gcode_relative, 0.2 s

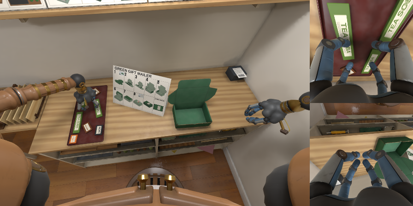R 486 -562 195, 22 28 -93, 56 75 36, 18, tips 0 -19 179, 18 0 178, 0 19 178, -19 0 179. L 651 516 50, 7 18 -98, -93 37 0, 90, tips 0 55 179, 58 0 180, 0 -55 179, -54 0 179. Base. Head 1 57. Camera 106 1 921, 54 1 -84, 2 -100 0

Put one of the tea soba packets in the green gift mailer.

T1 G91 G1 X-0.4 Y0.0 Z0.2 A0.0 B0.0 C0.0 S18.7
T2 G91 G1 X-7.4 Y-20.8 Z5.3 A-4.7 B2.1 C-0.1 S90.2
T2 M100 (index) -2.3 0.2 -0.7
